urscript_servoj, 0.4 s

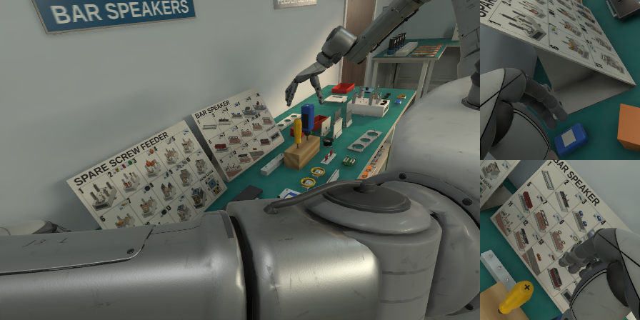R joints -33 147 -4 102 23 26 96, 602 -416 254, 0 0 -100, 87 50 0, 104, tips 9 -10 133, 25 112 135, 7 113 135, -11 113 131. L joints 82 78 -97 73 145 -55 -70, 660 484 116, 0 -2 -100, -49 87 -2, 51, tips 13 -18 134, 25 -84 135, 7 -84 136, -11 -43 71. Torso joints 622. Base. Camera 39 392 565, 68 -55 -49, -67 -74 -11
servoj([-0.5806, 2.5640, -0.0663, 1.7733, 0.4062, 0.4598, 1.6705]) # right
rq_move(0) # right
set_thumb([0.009, -0.010, 0.133]) # right
set_index([0.025, 0.112, 0.135]) # right
set_middle([0.007, 0.113, 0.135]) # right
set_ring([-0.011, 0.113, 0.131]) # right
servoj([1.4393, 1.3686, -1.6859, 1.2786, 2.5362, -0.9544, -1.2229]) # left
rq_move(131) # left
set_thumb([0.013, -0.018, 0.134]) # left
set_index([0.025, -0.084, 0.135]) # left
set_middle([0.007, -0.084, 0.136]) # left
set_ring([-0.011, -0.043, 0.071]) # left
set_torso([0.622])
set_base([0.000, 0.000, 0.0000])

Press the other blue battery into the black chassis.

servoj([-0.5814, 2.5622, -0.0656, 1.7757, 0.4057, 0.4572, 1.6691]) # right
servoj([1.3399, 1.2040, -1.5560, 1.1260, 2.4519, -0.9541, -1.1936]) # left
rq_move(130) # left
set_middle([0.007, -0.084, 0.135]) # left
set_ring([-0.011, -0.044, 0.071]) # left
set_torso([0.624])
